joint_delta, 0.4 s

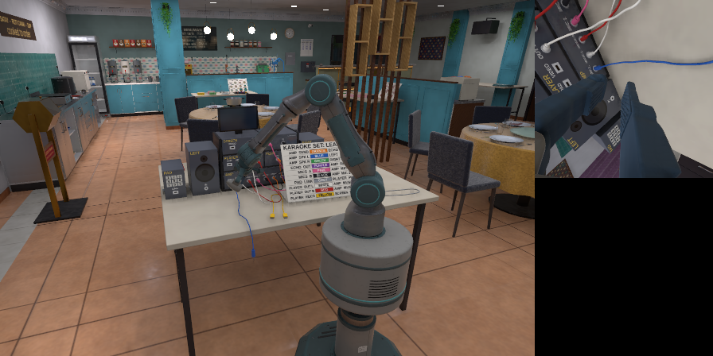R joints -65 23 117 -73 37 63, 404 447 955, 69 10 -72, -65 50 -56, 24. Torso joints 107. Base. Camera -1010 593 1511, 92 -18 -36, -19 -98 -1

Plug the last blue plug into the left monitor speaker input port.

R451461532525533370500 B500500500
